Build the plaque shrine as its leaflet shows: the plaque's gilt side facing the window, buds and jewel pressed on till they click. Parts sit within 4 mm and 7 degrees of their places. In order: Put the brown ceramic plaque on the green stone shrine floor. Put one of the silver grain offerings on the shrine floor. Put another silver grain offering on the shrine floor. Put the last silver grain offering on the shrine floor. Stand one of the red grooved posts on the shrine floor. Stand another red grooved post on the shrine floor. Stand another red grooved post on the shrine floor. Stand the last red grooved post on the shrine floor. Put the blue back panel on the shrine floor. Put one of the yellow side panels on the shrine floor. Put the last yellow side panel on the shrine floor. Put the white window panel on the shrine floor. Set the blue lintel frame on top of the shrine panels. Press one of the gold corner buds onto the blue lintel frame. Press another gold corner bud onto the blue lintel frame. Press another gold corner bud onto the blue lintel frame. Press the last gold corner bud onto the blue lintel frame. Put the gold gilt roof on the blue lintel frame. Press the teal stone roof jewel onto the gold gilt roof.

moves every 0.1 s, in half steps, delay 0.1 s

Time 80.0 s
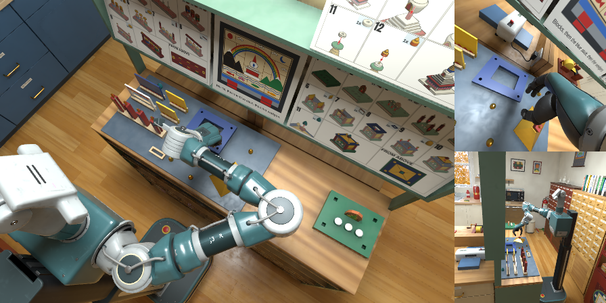C567 R468722351498600497563503578037t514521624i524573626m506572625r490540566l479539560e518664283

R378480569503490500500e426486617
R382482565503490500500e423488603
R392484560503492500500e422494589
R404490553503494500500e426496573
R419494545503494500500
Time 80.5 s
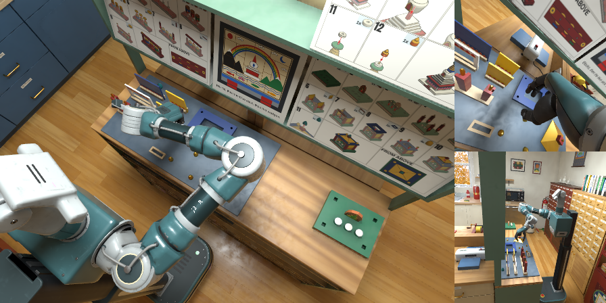C567 R438717369500600499556501583037t514521624i524573626m506572625r490540566l479539560e498660312

R436496536
R451498526
R464500518500498500500
R475502512
R485506508
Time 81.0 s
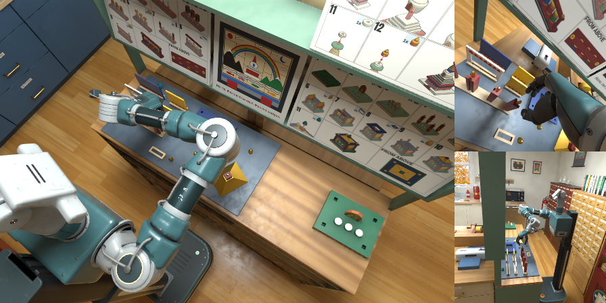C567 R422716378500600499553501585037t514521624i524573626m506572625r490540566l479539560e485661323

R492508503
R497508500
R499506499
hold
hold
